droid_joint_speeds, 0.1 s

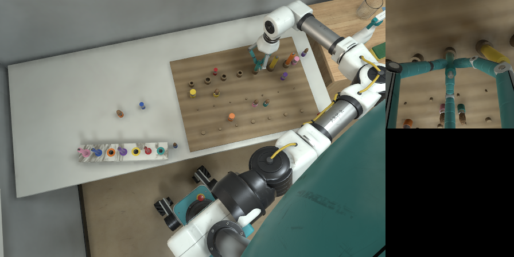R joints 65 94 -78 90 -88 75 -28, 379 -590 91, 0 0 -100, -92 -40 0, 10, tips 0 -11 198, 10 7 199, -10 6 199. Torso joints 382. Base. Camera 91 1 1212, 20 -16 -97, -62 -79 0

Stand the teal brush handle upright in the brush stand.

[0.02, 0.02, 0.05, 0.02, 0.00, 0.07, 0.00, 0.91, 0.000, 0.000, 0.000, 0.000, 0.000, 0.000, -0.010, 0.005, 0.000, 0.000, 0.000, 0.000, 0.00]
